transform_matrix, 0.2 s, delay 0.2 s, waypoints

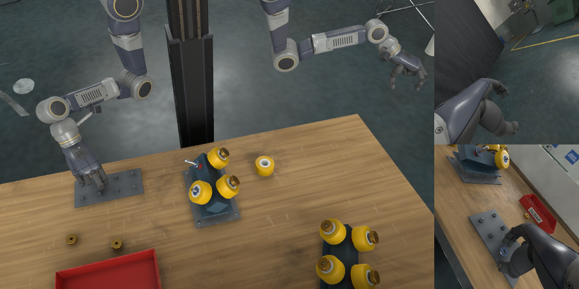R 348 -384 25, 0 0 -100, 91 42 0, 37, tips 15 21 124, 24 73 125, 6 73 125, -10 40 66, -21 39 60. L 266 698 81, 19 16 -97, -49 -84 -23, 62, tips 15 -8 124, 24 -85 125, 6 -85 125, -10 -40 67, -21 -39 59. Base. Camera 1009 -188 870, -63 16 -76, 26 97 0
right matrix: -0.418 0.908 -0.003 0.348 0.908 0.418 -0.004 -0.384 -0.002 -0.004 -1.000 0.025; gripper: 0.037; thumb: 0.015 0.021 0.124; index: 0.024 0.073 0.125; middle: 0.006 0.073 0.125; ring: -0.010 0.040 0.066; little: -0.021 0.039 0.060
left matrix: 0.850 -0.493 0.185 0.266 -0.521 -0.838 0.161 0.698 0.076 -0.233 -0.969 0.081; gripper: 0.062; thumb: 0.015 -0.008 0.124; index: 0.024 -0.085 0.125; middle: 0.006 -0.085 0.125; ring: -0.010 -0.040 0.067; little: -0.021 -0.039 0.059
base: 0.000 0.000 0.000

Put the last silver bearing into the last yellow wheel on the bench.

right matrix: -0.419 0.908 -0.003 0.348 0.908 0.419 -0.004 -0.384 -0.002 -0.004 -1.000 0.024; thumb: 0.015 0.020 0.124; middle: 0.006 0.072 0.125; little: -0.021 0.039 0.059
left matrix: 0.850 -0.493 0.186 0.266 -0.521 -0.838 0.162 0.698 0.076 -0.234 -0.969 0.080; gripper: 0.061; thumb: 0.015 -0.009 0.124; index: 0.024 -0.084 0.125; ring: -0.010 -0.040 0.066
